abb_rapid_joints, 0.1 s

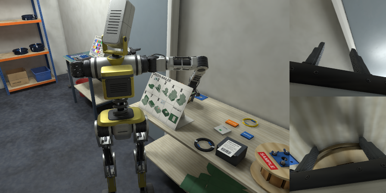R joints 85 102 -128 93 101 -38 -47, 245 -547 815, 17 10 -98, -49 87 0, 100. L joints 72 10 -78 114 3 -42 33, 405 -205 1204, 50 -87 0, 71 41 57, 62. Torso joints 472. Base. Camera -1141 11 1620, 88 -13 -46, -16 -99 -2
T_ROB_R: MoveAbsJ [85.1,101.5,-128.4,92.6,100.7,-38.3,-47.1], vmax, fine, tool0;
T_ROB_R: g_MoveTo 100.2;
T_ROB_L: MoveAbsJ [71.8,9.9,-78.4,113.7,3.0,-42.1,33.2], vmax, fine, tool0;
T_ROB_L: g_MoveTo 62.4;
Set_torso [471.8];
Set_base [0.0,0.0,0.0];

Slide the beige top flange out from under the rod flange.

T_ROB_R: MoveAbsJ [85.0,100.2,-127.9,92.8,100.1,-38.3,-44.9], vmax, fine, tool0;
T_ROB_R: g_MoveTo 99.9;
T_ROB_L: MoveAbsJ [71.9,10.0,-78.4,113.7,3.0,-42.1,33.2], vmax, fine, tool0;
